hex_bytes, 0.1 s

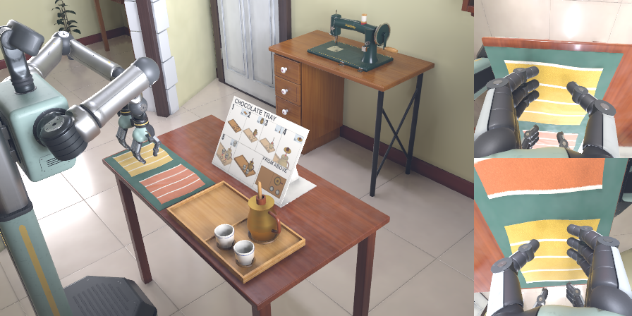R -458 1066 1753, 0 100 -1, -82 0 -58, 45, tips 0 -32 145, 23 31 147, 0 31 147, -23 31 147. L -545 1069 1879, -2 100 -2, 82 3 58, 45, tips 0 32 145, 23 -31 147, 0 -31 146, -23 -31 146. Base. Camera 1883, -4 53 84, 100 8 0

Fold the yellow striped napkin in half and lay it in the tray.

80080286F800800800A288008008008008008008008008008008008007F880586C7FA80880FA44800800800800800800800800800800800800800800800
